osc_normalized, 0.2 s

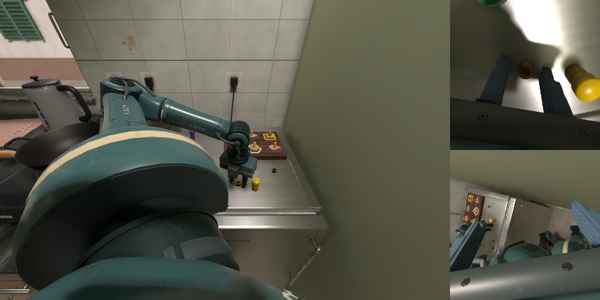R 187 -237 580, 60 31 -74, -2 -92 -40, 110. L 310 395 16, 8 4 -100, 54 -84 1, 38. Base. Head 60 38. Camera 72 75 469, 39 68 -62, 87 -50 0

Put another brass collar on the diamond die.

[0.000, 0.000, 0.000, 0.000, 0.000, 0.000, -1.00, -0.001, -0.001, -0.006, 0.000, 0.000, 0.000, 0.32, 0.000, 0.000, 0.000, 0.000, 0.000]
